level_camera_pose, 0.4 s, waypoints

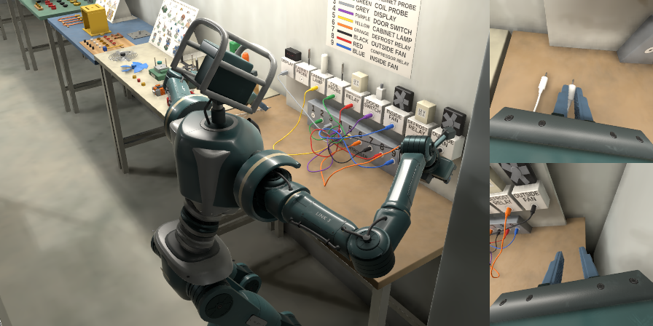R 486 776 1154, 51 71 49, 69 0 -72, 30. L 44 971 2020, 66 71 25, 34 1 -94, 12. Base. Camera 1021, -2 53 85, 100 4 0
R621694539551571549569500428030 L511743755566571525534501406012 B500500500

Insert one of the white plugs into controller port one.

L530742727560572534550500413000
